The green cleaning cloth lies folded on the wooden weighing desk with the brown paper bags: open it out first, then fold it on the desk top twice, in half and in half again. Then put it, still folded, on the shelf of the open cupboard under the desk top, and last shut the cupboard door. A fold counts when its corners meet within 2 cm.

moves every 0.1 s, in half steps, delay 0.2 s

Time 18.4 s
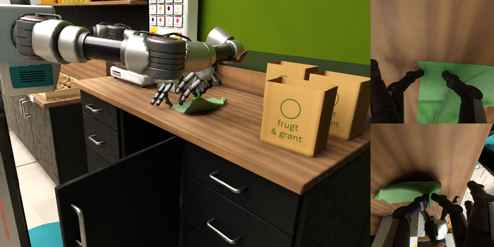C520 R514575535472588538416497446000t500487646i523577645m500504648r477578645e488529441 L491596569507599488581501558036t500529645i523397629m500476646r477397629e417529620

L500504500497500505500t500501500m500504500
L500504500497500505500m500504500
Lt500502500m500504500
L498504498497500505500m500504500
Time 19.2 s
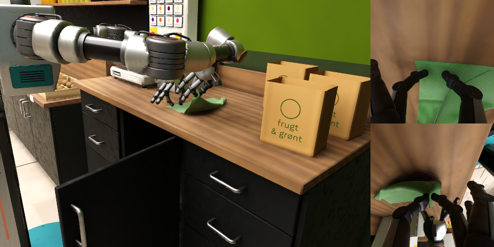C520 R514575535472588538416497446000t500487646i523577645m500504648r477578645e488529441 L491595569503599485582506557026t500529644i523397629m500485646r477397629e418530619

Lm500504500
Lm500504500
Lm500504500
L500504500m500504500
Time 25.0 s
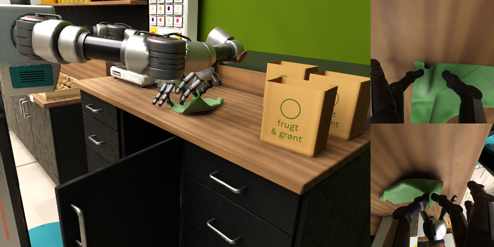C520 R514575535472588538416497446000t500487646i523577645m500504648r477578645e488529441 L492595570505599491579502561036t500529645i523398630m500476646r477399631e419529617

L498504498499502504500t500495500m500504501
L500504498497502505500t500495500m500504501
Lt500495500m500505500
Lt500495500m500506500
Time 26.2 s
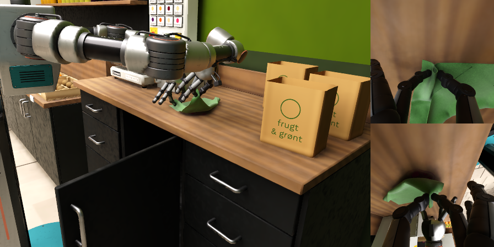C520 R514575535472588538416497446000t500487646i523577645m500504648r477578645e488529441 L492595570501599488579506561007t500517645i523398630m500492647r477399631e419530616

Lt500495500m500505500
Lt500495500m500504500
Lt500494499
Lt500497499m500505498
Lt500493497i500501500m500512494r500499499
Lt500489495i500504503m500519490r500503502
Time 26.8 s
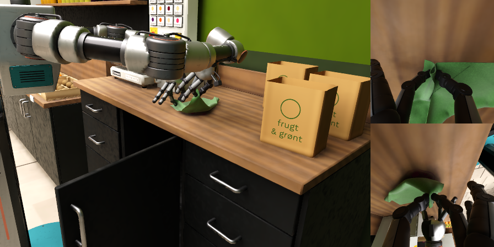C520 R514575535472588538416497446000t500487646i523577645m500504648r477578645e488529441 L492595570501599488579506561000t500513646i523398630m500496648r477399631e419530616

Lt500486494i500507506m500522488r500506505
Li500507505r500507506
Li500505503r500506504
Li500504503r500504503
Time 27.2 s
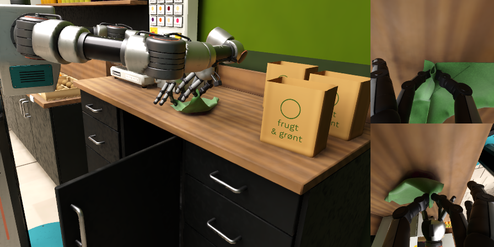C520 R514575535472588538416497446000t500487646i523577645m500504648r477578645e488529441 L492595570501599488579506561000t500513645i523405636m500496648r477405636e419530616

Li500507504r500503502
Li500507504r500505503
Li500504502r500503502
Li500504502r500503502
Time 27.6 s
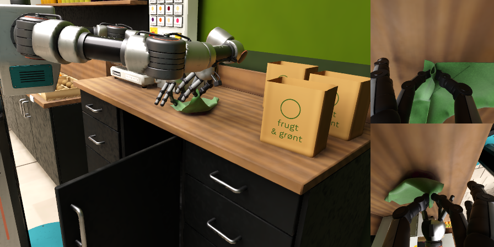C520 R514575535472588538416497446000t500487646i523577645m500504648r477578645e488529441 L492595570501599488579507561000t500513645i523412640m500496648r477410639e419530616

Li500505502r500503502
Lr500502501
Li500505502
Li500503502
Lr500501500
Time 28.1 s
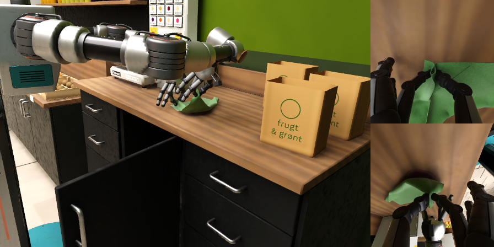C520 R514575535472588538416497446000t500487646i523577645m500504648r477578645e488529441 L492595570501599488579507561000t500513645i523420644m500496648r477415642e419530616

Lr500502501
Li500501500r500503501
Lr500504502
hold
Lr500504502
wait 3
Lr500501500
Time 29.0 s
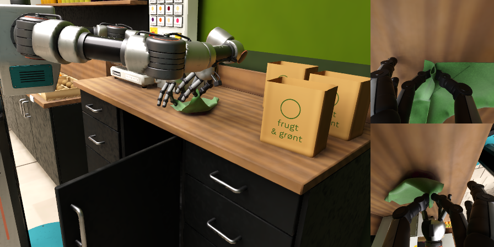C520 R514575535472588538416497446000t500487646i523577645m500504648r477578645e488529441 L492595570501599488579507561000t500513645i523422645m500496648r477421645e419530616

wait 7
R503488504 L497490505500500498500
R507474507502500498500 L498472510501498496500
R510458511503498495500 L497452517503496493500
R510448513503496493500 L495438519505496491500
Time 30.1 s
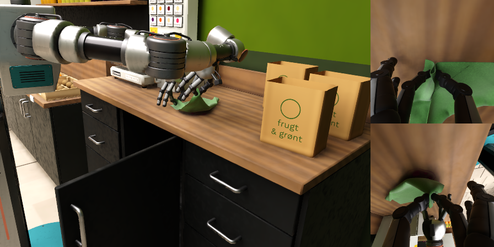C520 R514573535472588538416497446000t500487646i523577645m500504648r477578645e488529441 L492593570502599488579505561000t500513645i523422645m500496648r477422645e419529617

R515442518505496493500 L495432523504496489500t500490496m500516492r500501500
R519442521505498493500 L498430527504496489500t500493497m500512495r500499500
R522444527505500491500 L503432532504498489500i500498499r500498499
R525448533507502491500 L508436537504498489500i500497499r500497499
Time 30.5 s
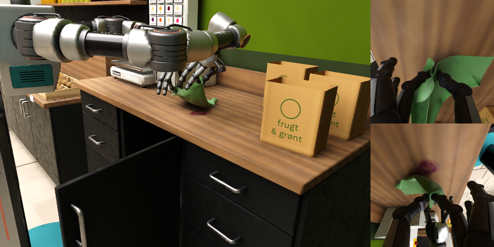C520 R517562538475588541417503444000t500487646i523577645m500504648r477578645e489525444 L491580575511599492577497563000t500513646i523422645m500496648r477423645e416521624

R526450536507502491500e505472532 L511440543507496491500r500497499
R528452538507502491500e503470532 L511442545507496491500t500492497i500497499
R530454540509502491500 L513440547506496489500r500498499e486462514
R530454540509504491500 L515442546508498489500i500499499
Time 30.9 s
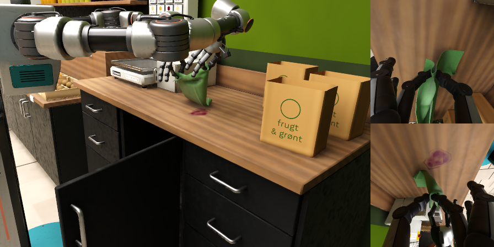C520 R523550546482588545418511444000t500487646i523577645m500504648r477578645e490519451 L493565584519598496575488565000t500514646i523419644m500497648r477419644e412512629

R530454540506504489500 L515442546508498489500
R530456540506504489500 L513444547506496489500
R532458540508504489500 L517444546506496489500
R534464537508504489500 L521450545508498489500
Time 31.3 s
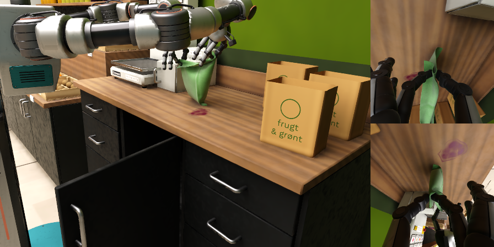C520 R530540555489586550418520447000t500487646i523577645m500504648r477578645e491513459 L497552594527596502572478566000t500514646i523418643m500497648r477418643e409504632

R535470531508506489500 L526460540510496486500
R532478525510508488500 L530472536512496486500
R530486522509508491500 L527480530512498488500m500513494
R524490514507506493500 L522488523509498491500t500490496i500502501m500514493r500502501
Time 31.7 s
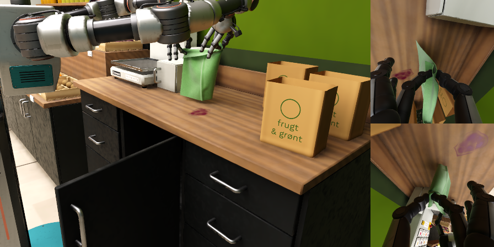C520 R538532563498583555418530452000t500487646i523577645m500504648r477578645e490509468 L502542604536593509568467566000t500514646i523418643m500497648r477418643e406499633

R513494508 L512494514505498493500t500489496m500516492r500503501
R503498504502502498500 Lt500492497i500503501m500512494
R500500500 Li500501500r500501500
Li500499500r500498499
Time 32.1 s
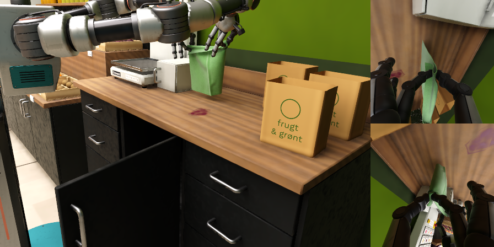C520 R542530566503581559417535456000t500487646i523577645m500504648r477578645e490509471 L506539609541590514565460564000t500513646i523419644m500497648r477420644e406497632

hold
Li500498499
hold
L500500500r500499500
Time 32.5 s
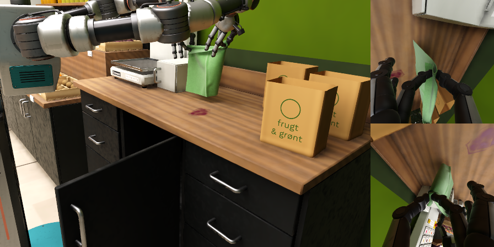C520 R542530566504581559417536456000t500487646i523577645m500504648r477578645e490509470 L506539608542590514565459564000t500513646i523419643m500497648r477419643e406497632

Li500499500
hold
hold
hold
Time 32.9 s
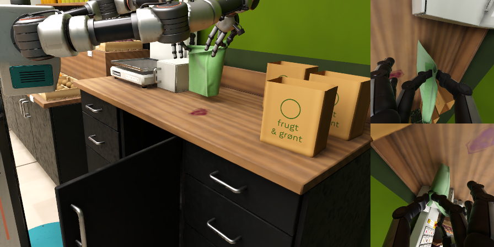C520 R542530566504581559417536456000t500487646i523577645m500504648r477578645e490509470 L506539608542590514565460564000t500513646i523418643m500497648r477418643e406497632

hold
hold
hold
hold
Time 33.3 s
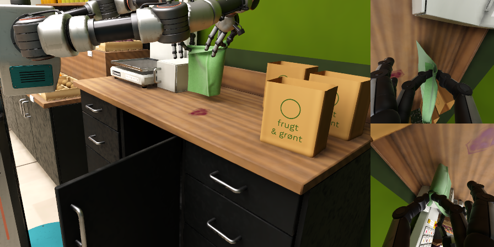C520 R542530566504581559417536456000t500487646i523577645m500504648r477578645e490509470 L506539608542590514565460564000t500513646i523418643m500497648r477418643e406497632

hold
hold
hold
hold
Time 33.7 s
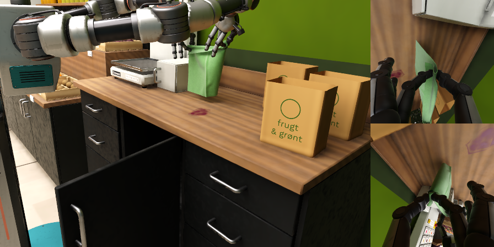C520 R542530566504581559417536456000t500487646i523577645m500504648r477578645e490509470 L506539608542590514565460564000t500513646i523418643m500497648r477418643e406497632

hold
hold
hold
hold
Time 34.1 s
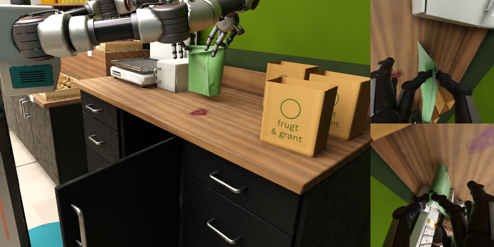C520 R542530566504581559417536456000t500487646i523577645m500504648r477578645e490509470 L506539608542590514565460564000t500513646i523418643m500497648r477418643e406497632

hold
hold
hold
hold
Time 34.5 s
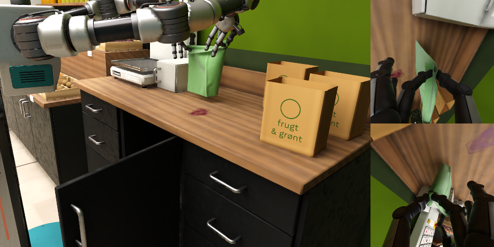C520 R542530566504581559417536456000t500487646i523577645m500504648r477578645e490509470 L506539608542590514565460564000t500513646i523418643m500497648r477418643e406497632

hold
hold
hold
hold
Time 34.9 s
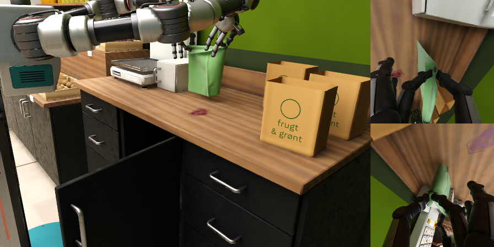C520 R542530566504581559417536456000t500487646i523577645m500504648r477578645e490509470 L506539608542590514565460564000t500513646i523418643m500497648r477418643e406497632

hold
hold
hold
R500500500500514510500
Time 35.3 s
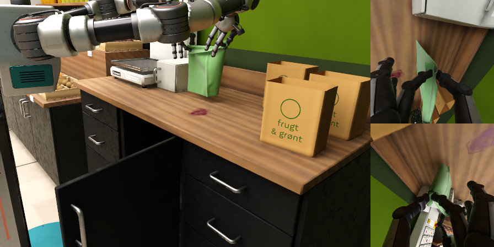C520 R542530566504581559417536456000t500487646i523577645m500504648r477578645e490509470 L506539608542590514565460564000t500513646i523418643m500497648r477418643e406497632

R500500500502532524500
R500500500502548536500
R500500500503560544500
R500498500503568548500
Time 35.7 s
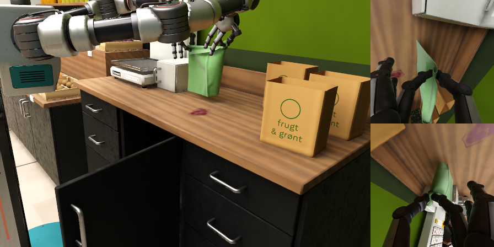C520 R542530566503581559407525471000t500487646i523577645m500504648r477578645e490509470 L506539608542590514565460564000t500513646i523418643m500497648r477418643e406497632

R500498498502572550500
R500500500502572552500
R500500500504572554500
R500500500504572554500
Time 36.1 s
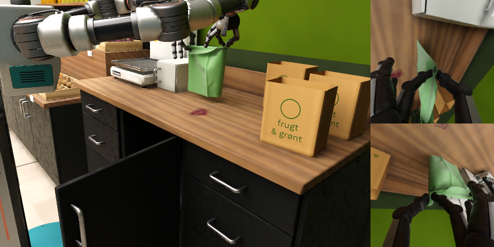C520 R542530566504581559404488524000t500487646i523577645m500504648r477578645e490508470 L506539608542590514565460564000t500513646i523418643m500497648r477418643e406497632

R500500500504570552500
R500500500502568550500
R500500500501566548500
R500500500502560542500
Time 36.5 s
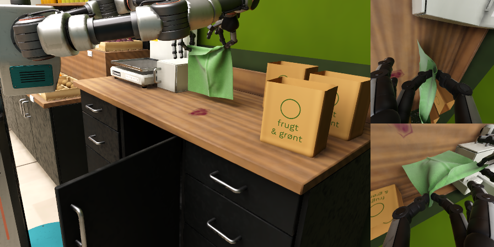C520 R542530566503581559442453567000t500487646i523577645m500504648r477578645e490507470 L506539608542590514565460564000t500513646i523418643m500497648r477418643e406497632

R500500500503550536500
R500500500503528522500
hold
hold
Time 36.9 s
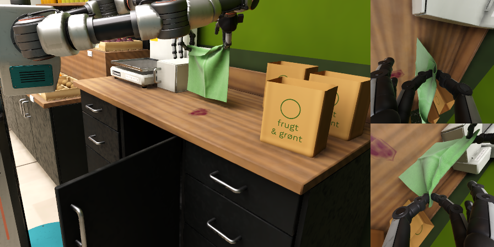C520 R542530566504581559490441580000t500487646i523577645m500504648r477578645e490506469 L506539608542590514565460564000t500513646i523418643m500497648r477418643e406497632

hold
hold
hold
hold
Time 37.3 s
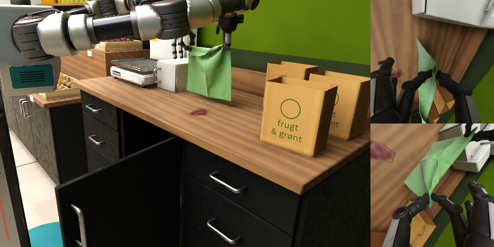C520 R542530566503580559492441580000t500487646i523577645m500504648r477578645e490506469 L506539608542590514565460564000t500513646i523418643m500497648r477418643e406497632

R500500500498502500500
hold
R500500500500500500500
hold
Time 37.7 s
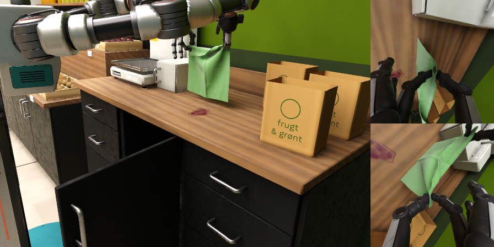C520 R542530566504581559492442581000t500487646i523577645m500504648r477578645e490506469 L506539608542590515565460564000t500513646i523418643m500497648r477418643e406497632

hold
hold
hold
hold
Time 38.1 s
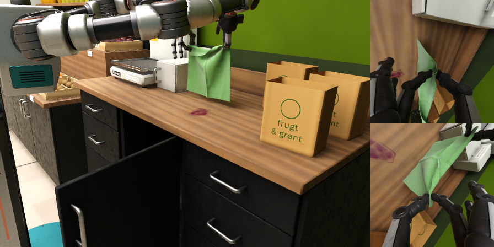C520 R542530566504581559492441581000t500487646i523577645m500504648r477578645e490506469 L506539608542590514565460564000t500513646i523418643m500497648r477418643e406497632

hold
hold
hold
hold
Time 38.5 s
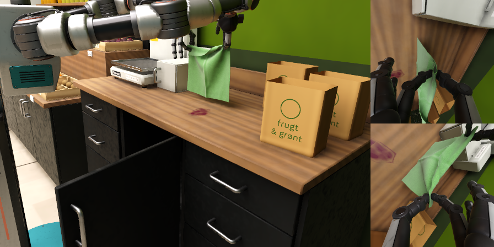C520 R542530566504581559492442581000t500487646i523577645m500504648r477578645e490506469 L506539608542590514565460564000t500513646i523418643m500497648r477418643e406497632

hold
hold
hold
hold
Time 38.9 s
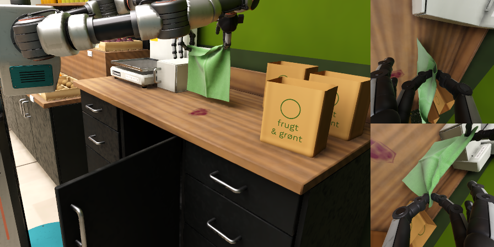C520 R542530566504581559492442581000t500487646i523577645m500504648r477578645e490506469 L506539608542590514565460564000t500513646i523418643m500497648r477418643e406497632

hold
hold
hold
hold
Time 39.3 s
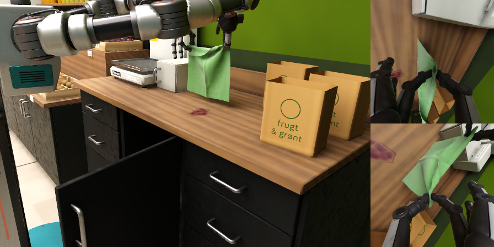C520 R542530566504581559492442581000t500487646i523577645m500504648r477578645e490506469 L506539608542590514565460564000t500513646i523418643m500497648r477418643e406497632

hold
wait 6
R493516491502502500500 L491516495499500504500
R483536480 L482532491497502509500
R473552468504504501500 L475544484498502510500
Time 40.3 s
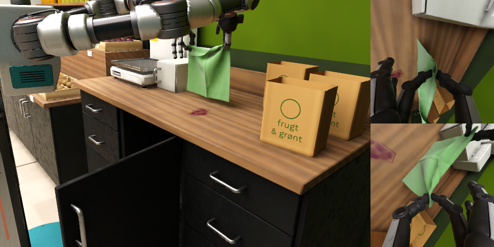C520 R542530566504581559492441581000t500487646i523577645m500504648r477578645e490506469 L506540608541590514565460564000t500513646i523418643m500497648r477418643e406497632

R464562461507508503500 L468554477496502513500
R455564456507508503500 L461558470494502511500
R448564453507508503500 L456558464492502511500
R444564454507508503500 L454556463492502511500
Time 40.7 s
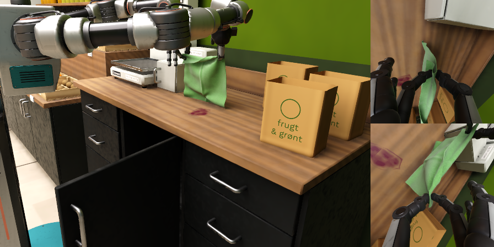C520 R535543559506579562497439579000t500487646i523577645m500504648r477578645e490513455 L499551604534593511569467565000t500513646i523418643m500497648r477418643e406501634

R444564454507508503500 L455558460492502511500t500490496i500502501m500514493r500502501
R449566455507508503500 L456558462490502512500t500492497m500513494
R449568455507508503500 L456560464490502512500m500512494
R449568455507508503500 L458560464490502512500t500491497m500513494
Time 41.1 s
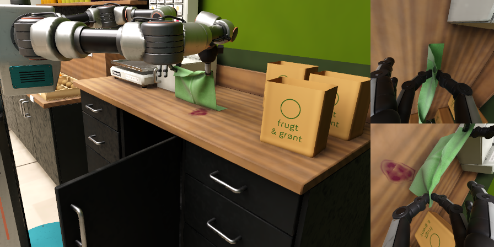C520 R523557548510575565503435576000t500487646i523577645m500504648r477578645e487520436 L489564595527596505572477565000t500513646i523418643m500497648r477419644e405507638

R449568455507508503500 L458560464490502514500t500492497i500502501m500512494r500501500
R449568457507508503500 L458560464488502514500i500501500
R449568457507510503500 L458560464488502514500i500499499r500499499
R451566459507510503500e468512450 L463558467488502514500r500498499
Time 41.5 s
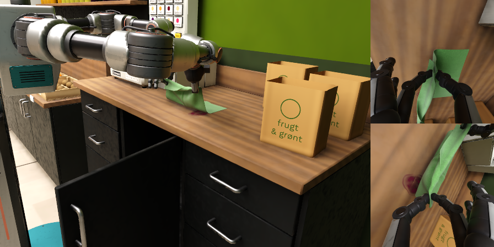C520 R511572539513572568509431572000t500487646i523577645m500504648r477578645e480526421 L479577587518598497575489565000t500513646i523420644m500497648r477420644e404515640

R456558462507508503500e472510460 L467552473490502512500
R465544473504506501500e479508471 L475536480493502509500
R477528481502502502500e487502482 L482522487495502507500i500499500
R482520487502502502500e485518484 L486518488495502505500r500499500
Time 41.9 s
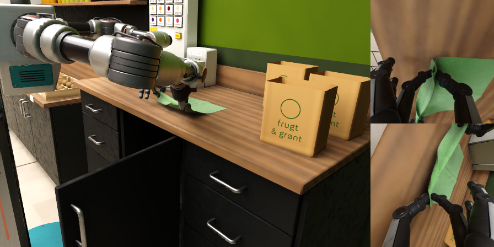C520 R501586530517569571515427567000t500487646i523577645m500504648r477578645e474529411 L471589580508599489576501565000t500513646i523419643m500497648r477419643e404523641

R482520487502502502500e477548479 L488518490
R483518484502502500500e468564475 L488516490496500503500
R483514484502502500500e468556479 L486514488497500505500
R490510487e478534487 L491508491
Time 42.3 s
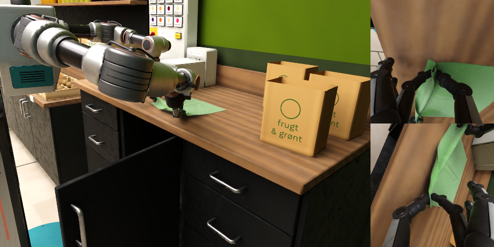C520 R497591527518568571517426565000t500487646i523577645m500504648r477578645e469534406 L468593577505599486577505564000t500513646i523418643m500497648r477417643e404527641

R497504496500502500500
hold
L500502502
hold
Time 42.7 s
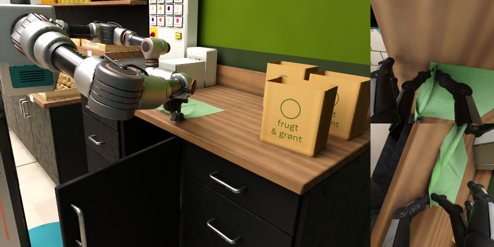C520 R495592525519567572517426565000t500487646i523577645m500504648r477578645e465542403 L466595576504599485577507564000t500513646i523418643m500497648r477418643e404528640

hold
L500500500
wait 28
R500498500 L498502498
R500494500t500509496i500506498m500486492r500505497 L495504495502500498500t500493498i500495497m500508496r500495497
R500494500t500500498i500516491m500502497r500514492 L493504495t500499499i500487492m500498498r500488493
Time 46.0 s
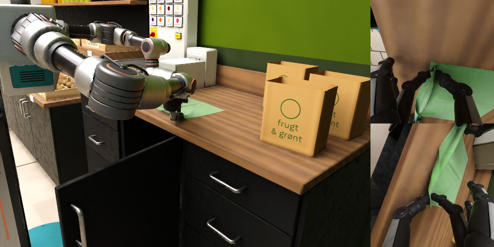C520 R495592525519567572518426565000t500487646i523577645m500504648r477578645e465542403 L466595576504599485577507564000t500513646i523418643m500496648r477418643e403528641

R500494498t500492499i500519489m500514499r500519489 L491506493502500498500t500496499i500481487m500496498r500487491
R500496498t500490500i500516489m500517499r500517489 L493506493t500502500i500485490m500490499r500487491
R497498494i500513490m500516500r500513491 L493506495502500500500t500499500i500490492m500494500
R495498481t500495500m500508500 L493506495502500500500t500506500m500490500r500494495
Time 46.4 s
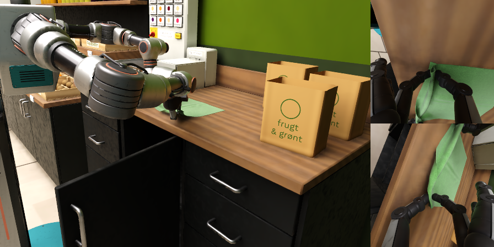C520 R495591525519567572517426565007t500485644i523593637m500509646r477593637e465542403 L465595575506599486577504564001t500512645i523404635m500493646r477406636e403528641

R493496467498498500500t500498500r500504497 L491506493502498498500t500504500m500497500
R492486461492488499500r500504496 L491506493t500510500i500497497m500493500r500496496
R493472465484476500500t500496500m500503500 L491506493500500500500t500506500i500497497m500498500
R499456482470460503500t500491500m500509500 L493506495500500500500t500511499m500493500
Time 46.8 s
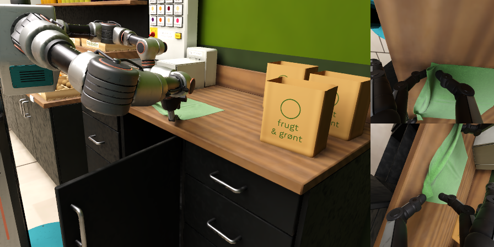C520 R494590519518568571516427566025t500478645i523602629m500521646r477600632e462539400 L463595573508599488576502565013t500517645i523400631m500485646r477402633e403527641

R504446499462446502500t500486500m500514500 L493504495500500500500t500507500m500497500
R510452511463440496500t500482500m500517500r500501499 L495504495500500500500t500512499m500492500
R513468520468438487500t500482500m500517500 L495504497t500508500m500495500
R519486529473436480500t500487500 L493504495t500514500m500489500
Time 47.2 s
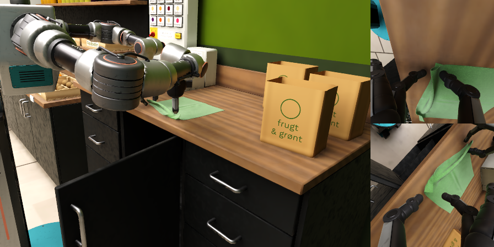C520 R493580516497583556491444582042t500470645i523602629m500530646r477602629e466537403 L462596572508599489576501564026t500524644i523399631m500481646r477402633e403527641

R524498535478436475500 L493502495t500517499m500483500
R524504537480436473500 Lt500518499m500480500
R524504537480436473500m500501500 L498500498t500512500m500482500
R524504537480434473500 L498488498t500500501m500487500
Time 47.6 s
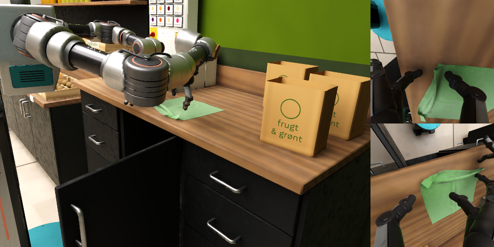C520 R497578521489593535444465575070t500456645i523602629m500543646r477602629e478540421 L461596571508599489576501564050t500538644i523399631m500470646r477402633e403527641

R522504537482434472500 L502474500t500499501m500487499
R522504535482436472500 L509464503t500500501m500496500
R520506535484436474500 L517464507502500502500m500501501
R516508536489434483500 L532474513505500503500m500504501
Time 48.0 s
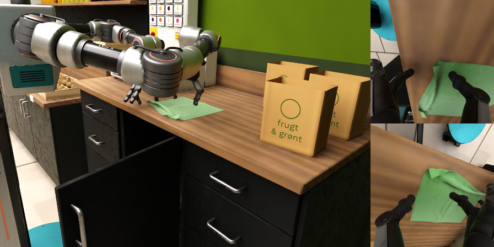C520 R502579529495598517409489539072t500455645i523602629m500544646r477602629e486539438 L461592571508599488576501565073t500543644i523399631m500453646r477402633e403525641

R513510534493430493500 L547482515505500503500
R511510533495430497500 L549486517505500503500m500502500
R507512533496432499500 L545490515505500503500
R505510532496438499500 L539490514505500503500
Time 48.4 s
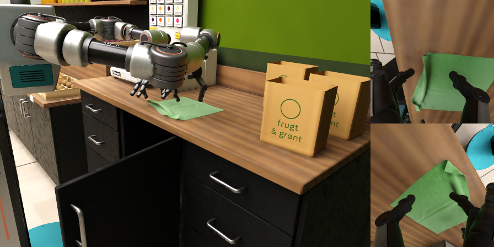C520 R506581537499600508401500487072t500455645i523602629m500544646r477602629e489537450 L469586574506599491576501565072t500545645i523399631m500455647r477402633e406522638

R506508527498446498500 L532492513504500501500
R505506521498456498500 L526494510504500501500
R504506516498468500500 L521494507
R502504510500482500500 L513496504
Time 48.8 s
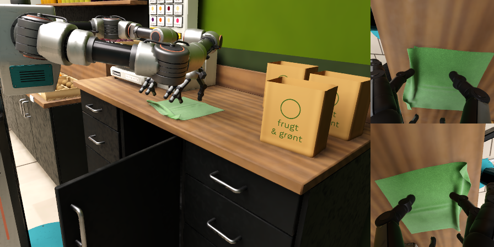C520 R507583543496600504417499445072t500455645i523602629m500544646r477602629e490536460 L477584578503600494576501565072t500545645i523399631m500456646r477402633e410521633

hold
hold
hold
R489502479502500502500 L503506481500500498500
